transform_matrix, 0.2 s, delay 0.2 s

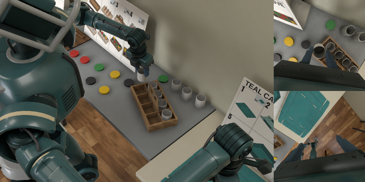R 500 -344 343, 0 0 -100, 0 -100 0, 110. L 382 339 115, 13 14 -98, 71 -71 -1, 41. Base. Camera 269 -727 1124, 6 68 -73, 100 -8 1
right matrix: 1.000 -0.001 0.000 0.500 -0.001 -1.000 0.001 -0.344 0.000 -0.001 -1.000 0.343; gripper: 0.110
left matrix: 0.694 0.707 0.133 0.382 0.693 -0.707 0.144 0.339 0.196 -0.008 -0.981 0.115; gripper: 0.041
base: 0.000 0.000 0.000

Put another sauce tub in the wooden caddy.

left matrix: 0.874 0.456 0.166 0.375 0.446 -0.890 0.096 0.316 0.192 -0.010 -0.981 0.117; gripper: 0.038
